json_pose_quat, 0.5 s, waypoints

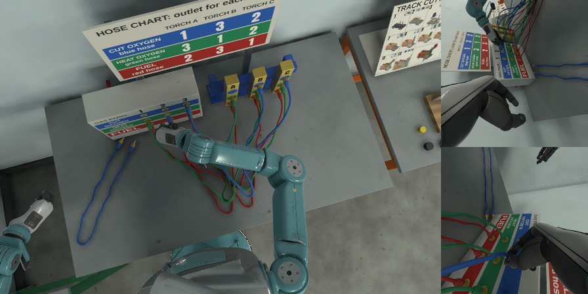R 578 -39 209, 61 -15 -78, 25 97 1, 0, tips 16 37 126, 20 53 126, 6 45 62. L 449 400 256, 57 30 -76, -47 88 0, 10, tips 15 -29 124, 16 -65 125, 6 -44 74. Base. Camera 269 -117 1274, 18 -6 -98, -27 -96 0
{"right": {"position": [0.578, -0.039, 0.209], "rotation": [0.332, 0.119, 0.935, -0.039], "gripper": 0.000, "thumb": [0.016, 0.037, 0.126], "index": [0.020, 0.053, 0.126], "middle": [0.006, 0.045, 0.062]}, "left": {"position": [0.449, 0.400, 0.256], "rotation": [0.332, -0.226, 0.912, 0.084], "gripper": 0.010, "thumb": [0.015, -0.029, 0.124], "index": [0.016, -0.065, 0.125], "middle": [0.006, -0.044, 0.074]}, "base": [0.000, 0.000, 0.000]}

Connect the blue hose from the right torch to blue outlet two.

{"right": {"position": [0.585, -0.039, 0.210], "rotation": [0.331, 0.114, 0.936, -0.037], "thumb": [0.017, 0.059, 0.118], "index": [0.020, 0.034, 0.118], "middle": [0.006, 0.045, 0.063]}, "left": {"rotation": [0.331, -0.223, 0.913, 0.082], "thumb": [0.015, -0.029, 0.125], "index": [0.015, -0.065, 0.125]}, "base": [0.000, -0.001, 0.000]}
